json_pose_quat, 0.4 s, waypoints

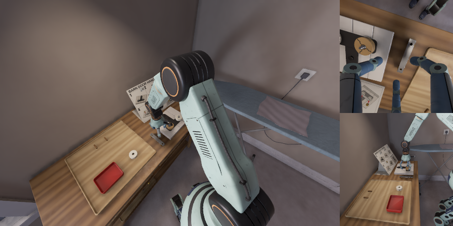R 468 63 115, 2 -5 -100, -20 98 -5, 69, tips 0 -43 147, 37 21 146, -37 21 147. Base. Camera 43 177 790, 60 -27 -75, -42 -91 0
{"arm": {"position": [0.468, 0.063, 0.115], "rotation": [0.007, -0.099, 0.995, -0.026], "gripper": 0.069, "thumb": [0.000, -0.043, 0.147], "index": [0.037, 0.021, 0.146], "middle": [-0.037, 0.021, 0.147]}, "base": [0.000, 0.000, 0.000]}

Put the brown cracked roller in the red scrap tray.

{"arm": {"position": [0.504, -0.031, 0.109], "rotation": [0.001, 0.038, 0.999, -0.001], "gripper": 0.071, "thumb": [0.000, -0.044, 0.147], "index": [0.038, 0.022, 0.146], "middle": [-0.038, 0.022, 0.147]}}
